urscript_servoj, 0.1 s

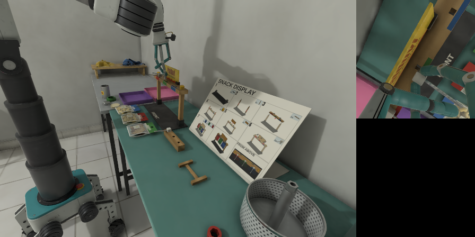R joints 63 42 -69 108 59 -95 -103, 611 -191 258, 20 -6 -98, -94 28 -21, 43, tips 0 53 155, 13 7 200, -13 7 200. Torso joints 496. Base. Camera 29 -911 441, 62 65 -45, 74 -67 4
servoj([1.0933, 0.7263, -1.2114, 1.8920, 1.0323, -1.6578, -1.7998])
rq_move(193)
set_thumb([0.000, 0.053, 0.155])
set_index([0.013, 0.007, 0.200])
set_middle([-0.013, 0.007, 0.200])
set_torso([0.496])
set_base([0.000, 0.000, 0.0000])

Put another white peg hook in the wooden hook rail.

servoj([1.0935, 0.7252, -1.2116, 1.8883, 1.0310, -1.6558, -1.8019])
rq_move(215)
set_index([0.002, 0.006, 0.197])
set_middle([-0.002, 0.006, 0.197])
set_base([0.000, 0.000, -0.0003])
